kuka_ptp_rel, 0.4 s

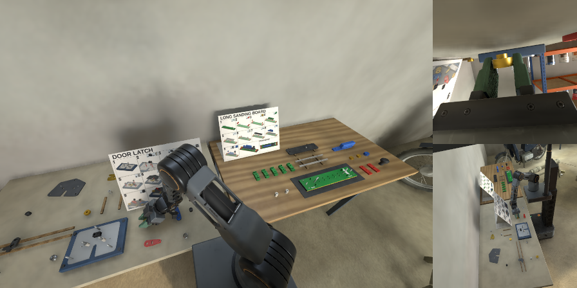R joints -39 52 111 107 48 20, 348 402 893, -13 81 -58, -99 -16 0, 25. Torso joints 582. Base. Camera 20 145 1615, 71 -19 -68, -26 -97 0

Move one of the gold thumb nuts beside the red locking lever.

PTP_REL {A1 0.09, A2 1.20, A3 -0.67, A4 0.37, A5 0.18, A6 -0.67}
GRIP(0.0)
